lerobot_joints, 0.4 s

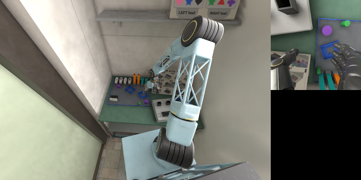R joints 31 43 23 116 -33 28 -59, 623 -127 114, -1 1 -100, 27 96 1, 112, tips 0 -68 176, 30 67 178, 0 67 178, -30 67 178. Torso joints 605. Base. Camera 15 187 952, 62 -14 -77, -22 -98 0
{"j1.pos": 31.4, "j2.pos": 43.1, "j3.pos": 22.6, "j4.pos": 116.0, "j5.pos": -33.1, "j6.pos": 27.8, "j7.pos": -58.5, "grip.pos": 73, "thumb_x.pos": 0.0, "thumb_y.pos": -68.5, "thumb_z.pos": 175.8, "index_x.pos": 30.3, "index_y.pos": 66.6, "index_z.pos": 178.3, "middle_x.pos": 0.0, "middle_y.pos": 66.5, "middle_z.pos": 178.2, "ring_x.pos": -30.3, "ring_y.pos": 67.2, "ring_z.pos": 178.2, "t1.pos": 605.4, "forward.pos": 0.0, "left.pos": 0.0, "turn_left.pos": 0.0}

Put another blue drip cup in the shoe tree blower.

{"j1.pos": 25.9, "j2.pos": 50.2, "j3.pos": 25.5, "j4.pos": 109.7, "j5.pos": -40.1, "j6.pos": 29.2, "j7.pos": -68.4, "grip.pos": 74, "thumb_x.pos": 0.0, "thumb_y.pos": -68.8, "thumb_z.pos": 175.8, "index_x.pos": 30.3, "index_y.pos": 67.5, "index_z.pos": 178.2, "middle_x.pos": 0.0, "middle_y.pos": 67.4, "middle_z.pos": 178.1, "ring_x.pos": -30.3, "ring_y.pos": 66.8, "ring_z.pos": 178.2, "t1.pos": 605.4, "forward.pos": 0.0, "left.pos": 0.0, "turn_left.pos": 0.0}
